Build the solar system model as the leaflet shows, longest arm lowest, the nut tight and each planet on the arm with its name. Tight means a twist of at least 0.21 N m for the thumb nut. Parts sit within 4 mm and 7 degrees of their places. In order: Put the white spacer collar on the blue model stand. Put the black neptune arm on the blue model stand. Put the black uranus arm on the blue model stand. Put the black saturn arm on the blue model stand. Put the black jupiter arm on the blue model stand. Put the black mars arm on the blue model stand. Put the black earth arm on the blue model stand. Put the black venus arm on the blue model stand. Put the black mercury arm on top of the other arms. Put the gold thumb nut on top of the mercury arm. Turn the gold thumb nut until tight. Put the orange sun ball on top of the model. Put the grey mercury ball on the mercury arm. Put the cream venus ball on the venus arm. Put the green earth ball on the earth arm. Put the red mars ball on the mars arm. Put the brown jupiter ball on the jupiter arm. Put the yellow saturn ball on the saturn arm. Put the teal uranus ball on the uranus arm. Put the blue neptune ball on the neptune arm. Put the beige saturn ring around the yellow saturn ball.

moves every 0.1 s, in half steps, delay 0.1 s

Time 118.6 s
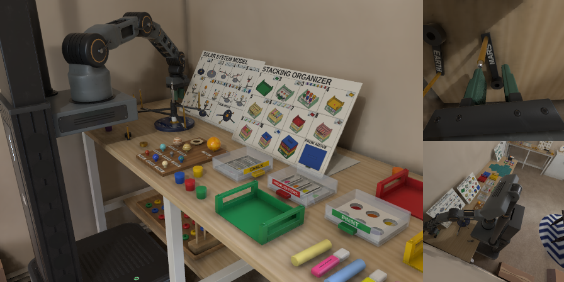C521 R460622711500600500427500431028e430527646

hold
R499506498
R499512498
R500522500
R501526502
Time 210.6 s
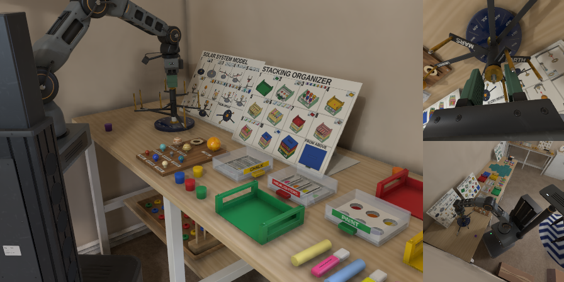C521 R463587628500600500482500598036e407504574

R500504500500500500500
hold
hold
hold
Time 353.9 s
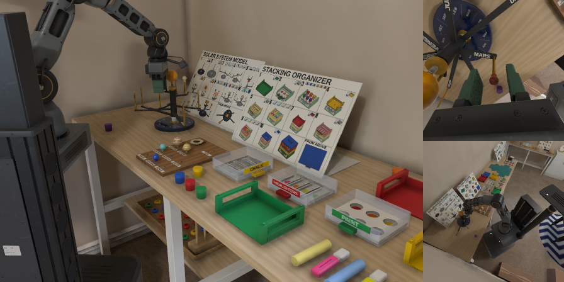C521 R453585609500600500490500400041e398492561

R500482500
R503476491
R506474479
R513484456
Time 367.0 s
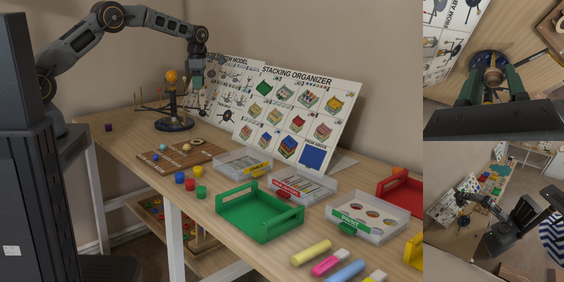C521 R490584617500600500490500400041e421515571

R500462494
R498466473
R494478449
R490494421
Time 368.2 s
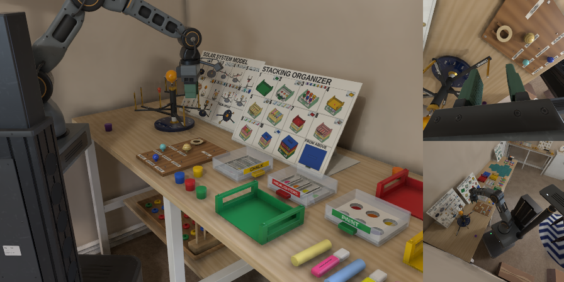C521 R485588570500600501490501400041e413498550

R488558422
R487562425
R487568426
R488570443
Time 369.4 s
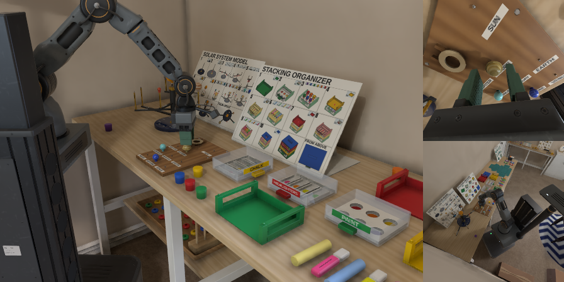C521 R481617551500600500490500400041e424506543

R499512503
R499508503
R500506500
hold
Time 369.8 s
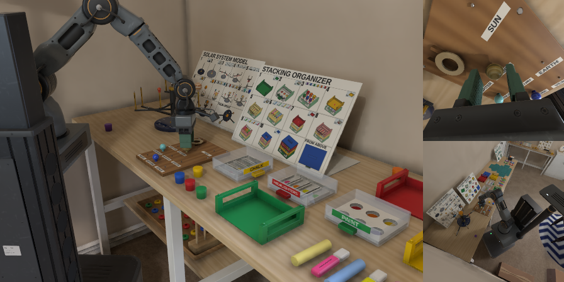C521 R481619551500600500490500400041e425507543

hold
hold
R500504500
R500510500
R500516500
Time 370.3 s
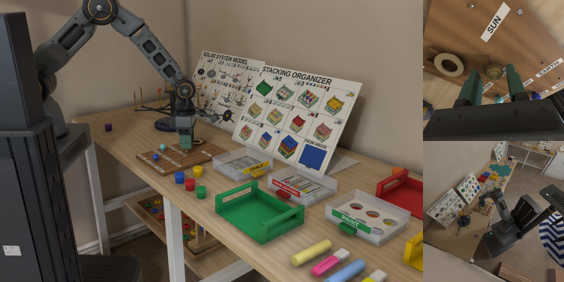C521 R481620551500600500490500400041e425507543

R499520498
R499518498
R498512501
R499506503
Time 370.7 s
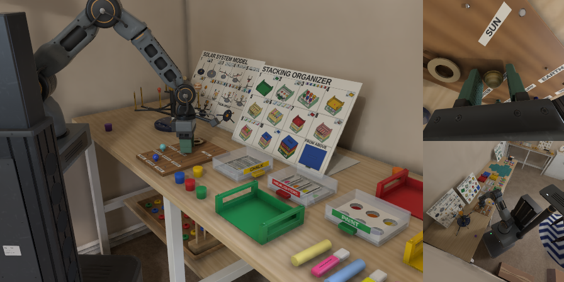C521 R481624551500600500490500401041e427509543

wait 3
R500500500500500500496
hold
hold
R500500500500500500505
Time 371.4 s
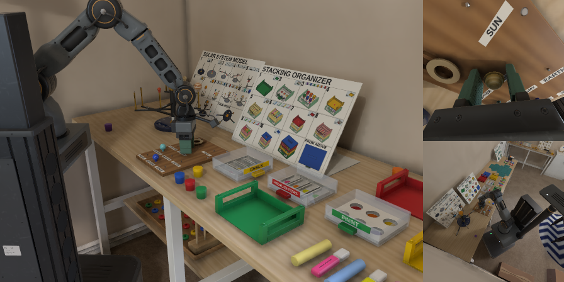C521 R481624551500600500490500400037e427509543

R500500500500500500505
R500500500500500500505
R500498500500500500505
hold
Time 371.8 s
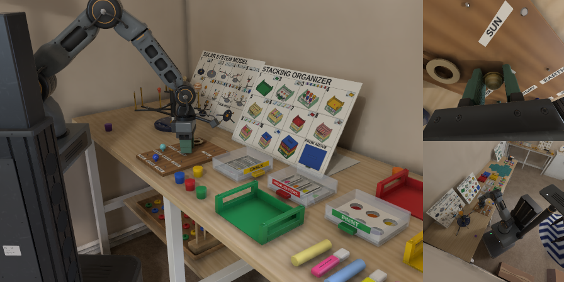C521 R481624551500600500490500400031e427509543

R500500500
hold
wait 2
R500496500
R500492500
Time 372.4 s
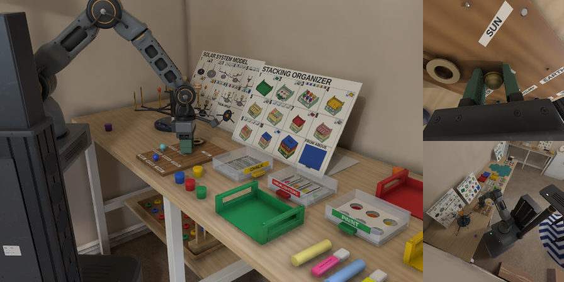C521 R481624551500600500490500400031e427509543

R500486500
R498480501
R497468499
R500454500
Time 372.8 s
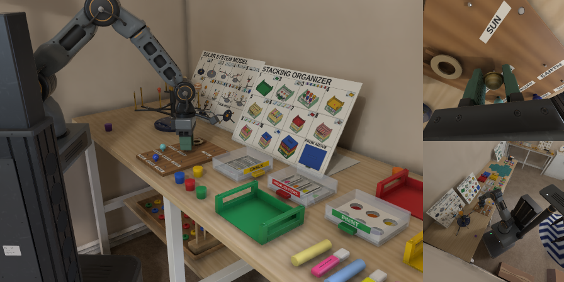C521 R481619551500600500490500400031e425507543

R497442503
R492434513
R472434532
R455438550
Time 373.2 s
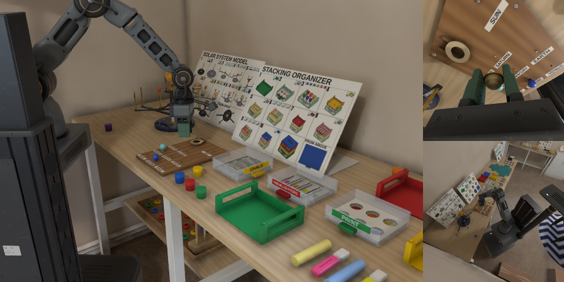C521 R477605555500600500490500400031e417499544

R448442561
R448442562
R446444561
R444444562
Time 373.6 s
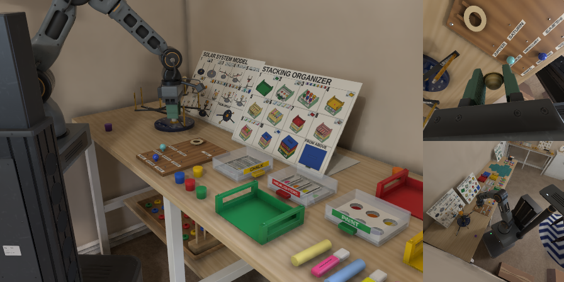C521 R466593568500600500490500400031e404491547

R442444562
R445446564
R446454569
R446466576
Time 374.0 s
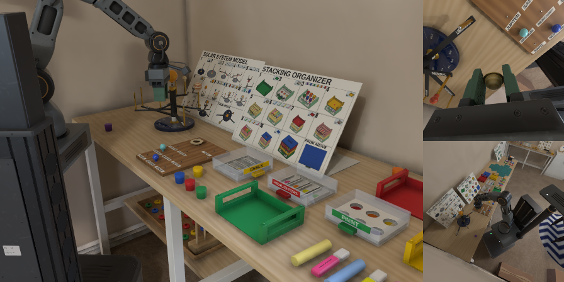C521 R455584580500600500490500400031e392487548

R447480579
R448488581
R449490583
R447488584
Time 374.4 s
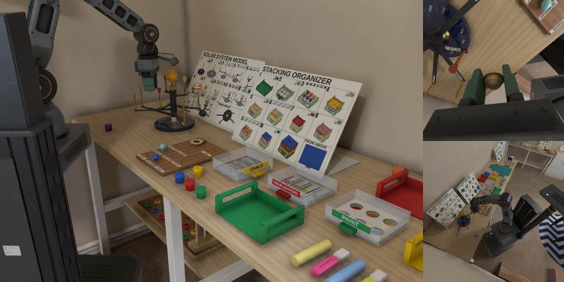C521 R444580596500600500490500401031e388486551

R446492582
R446496582
R449502583
R451506585
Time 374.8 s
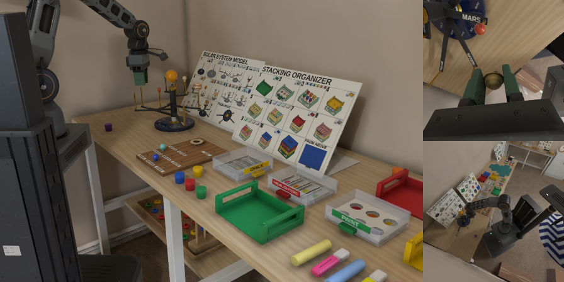C521 R433579613500600500490500400031e386487557

R457508576
R462510565
R473514546
R482520531
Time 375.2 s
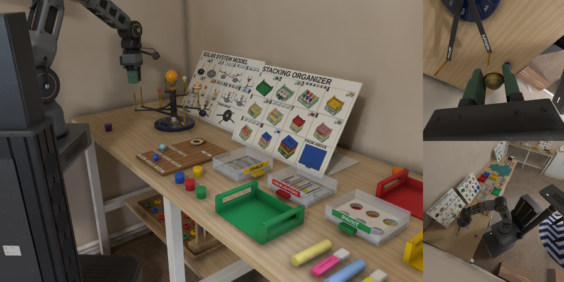C521 R425581627500600500490500401031e386489564

R492524515
R495522506
R498518501
R500516500
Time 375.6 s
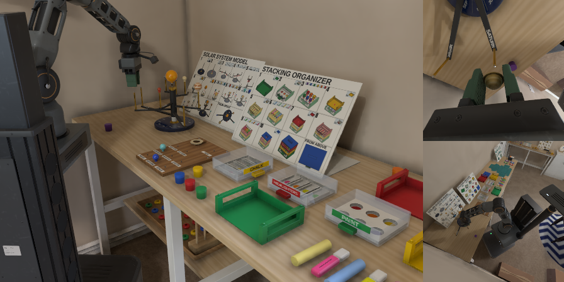C521 R424586629500600500490500400031e387491567

R500514500
R500510500
R500506500
R500504500
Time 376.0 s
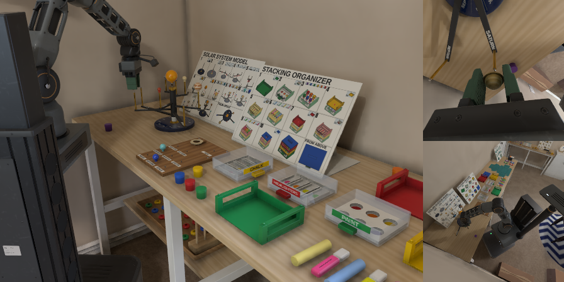C521 R424588629500600500490500400031e387491568

hold
R500502500
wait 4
R501500497
hold
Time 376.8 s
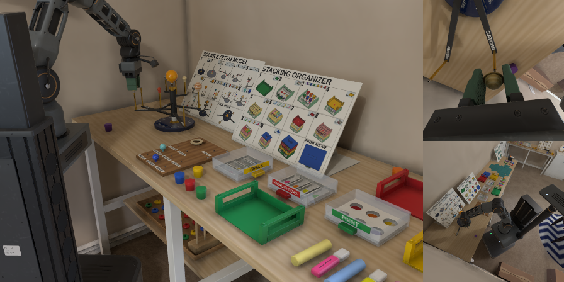C521 R424588629500600500490500400031e387491568

R502502499
hold
hold
hold
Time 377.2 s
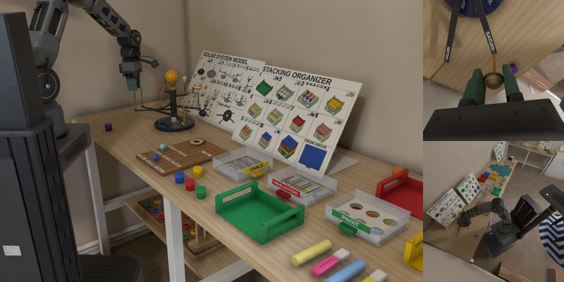C521 R424589628500600500490500400031e388492568

R499502498
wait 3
R499500498
hold
R500502500
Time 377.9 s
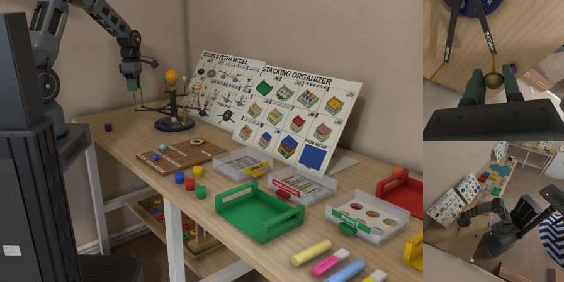C521 R424589628500600500490500400031e388491568

hold
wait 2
R502500499
R502502499
R502504499
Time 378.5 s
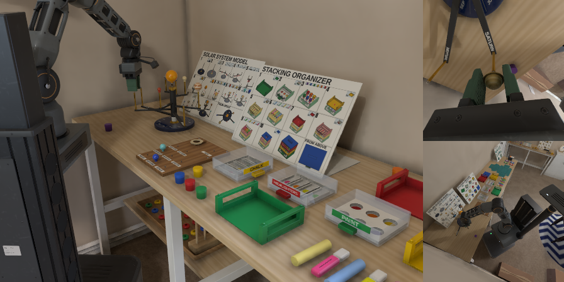C521 R424589628500600500490500400031e388492568

R500506500
hold
R500504500
R500504500
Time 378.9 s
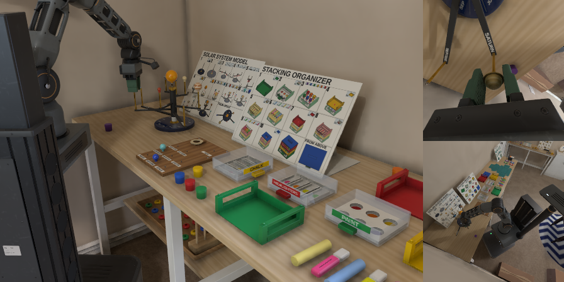C521 R424590628500600500490500400031e388492569

R500506500
hold
R500506500
hold
hold
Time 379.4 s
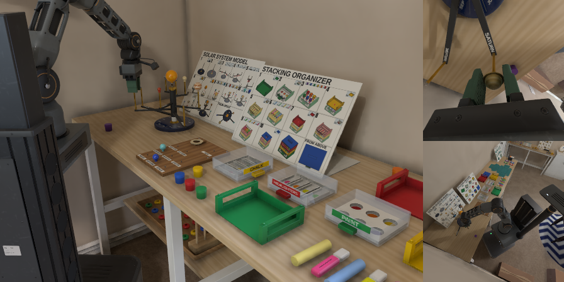C521 R424591628500600501490501400031e388492569

hold
R502504499
R502502499
R502500499
R502498499
R502496499
hold
hold
R500496500500500500515
R500496500500500500510
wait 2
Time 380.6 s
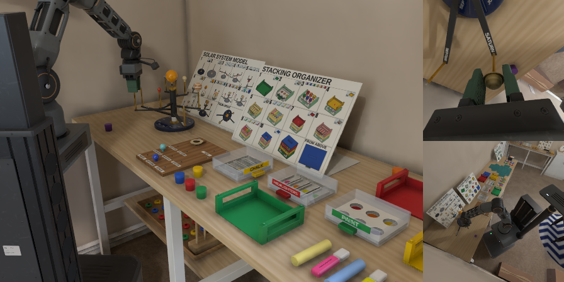C521 R424590628500600501490501400031e388492568

hold
hold
hold
hold
R500496500
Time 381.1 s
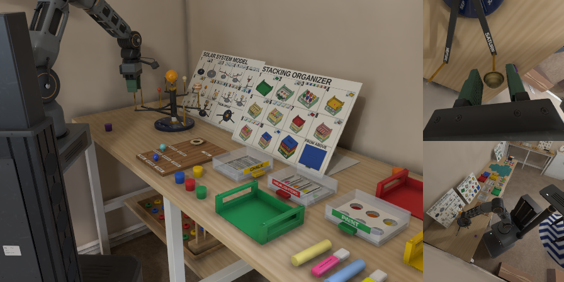C521 R424590628500600500490500400041e388492568

R502490499
R502486499
R500482500
R499470498
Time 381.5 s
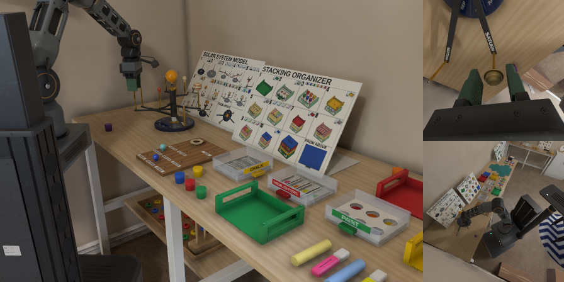C521 R425588628500600500490500400041e387491567

R501460491
R512464471
R520476452
R530488430
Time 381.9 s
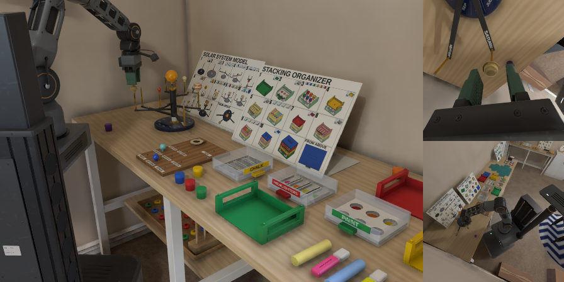C521 R426581624500600501490501400041e385488561

R537494413
R539498404
R539500404
R539504406
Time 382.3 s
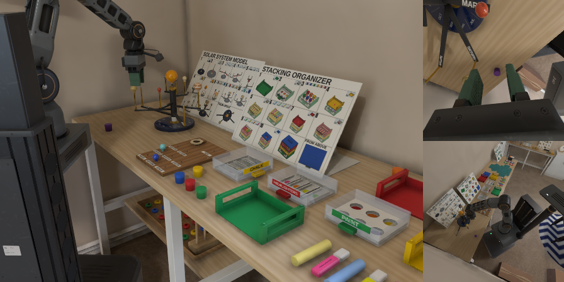C521 R433580606500600501490501401041e384485552

R540510408
R542526413497500499500
R545540417
R545550417
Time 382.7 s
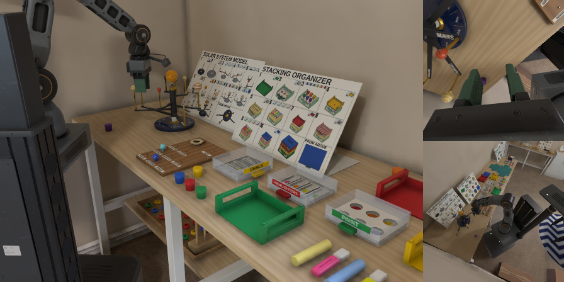C521 R442583588500600501490501400041e386485548

R545554417
R545554417
R546554419
R544556419
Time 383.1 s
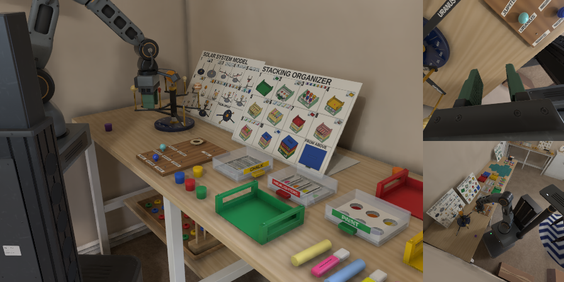C521 R452595568500600500490500400041e395487546

R540558427
R533560439
R525560454
R515558474
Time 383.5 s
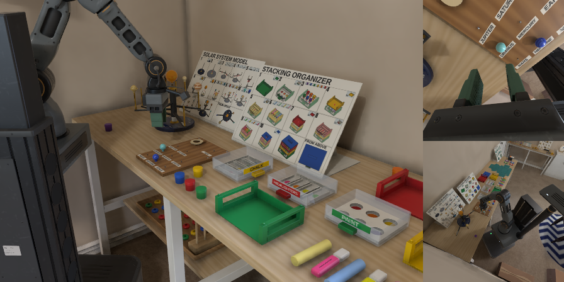C521 R459606556500600500490500401041e406492544

R507550489
R501538497
R500528500
R499522503
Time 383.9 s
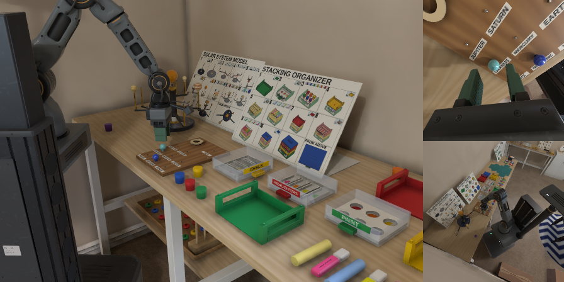C521 R460616554500600500490500400041e413496544

R501518502
R500514500
R500512500
R500508500
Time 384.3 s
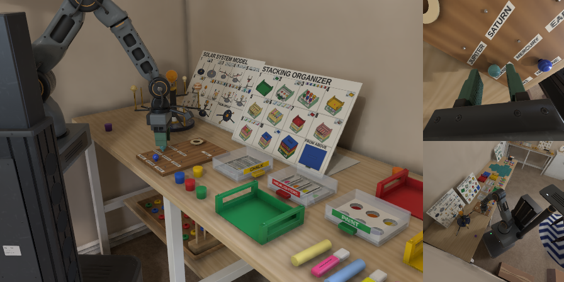C521 R460619554500600500490500400041e415498545

R500506500
hold
hold
hold
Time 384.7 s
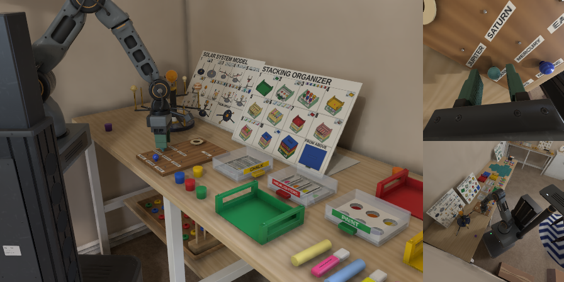C521 R460620554500600500490500400041e416499545

R500504500
R500508500
R500514500
R501516502
R500514500
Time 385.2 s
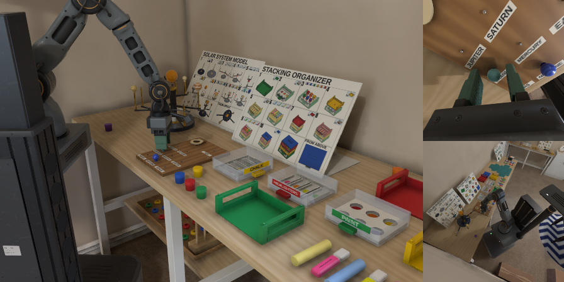C521 R460623554500600500490500400041e417500546

R500510500
R500506500
hold
hold
